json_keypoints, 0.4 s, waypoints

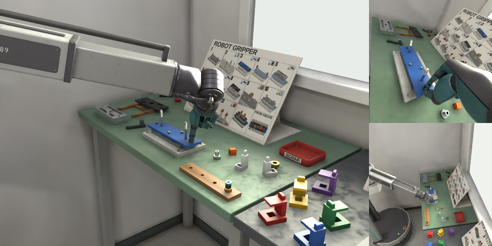R 593 -380 60, -10 23 -97, 91 40 0, 0, tips 15 37 122, 16 61 122, 7 33 70, -8 29 64, -17 30 56. Base. Camera -281 -968 529, 76 53 -38, 58 -82 0
{"arm": {"points": [605.0, -407.0, 176.5, 583.6, -383.9, 60.3, 601.9, -375.9, 60.3], "thumb": [15.0, 36.9, 121.5], "index": [15.9, 60.9, 122.0], "middle": [6.8, 32.6, 69.7], "ring": [-7.6, 28.9, 64.5], "little": [-16.6, 30.5, 56.2]}, "base": [0.0, 0.0, 0.000]}

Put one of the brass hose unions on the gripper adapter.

{"arm": {"points": [583.9, -408.2, 175.7, 580.9, -376.7, 59.5, 600.4, -381.3, 59.5], "thumb": [16.7, 51.8, 115.6], "index": [18.4, 47.2, 118.1], "middle": [6.8, 32.7, 69.5], "ring": [-7.9, 29.2, 63.2], "little": [-15.8, 30.6, 57.7]}}
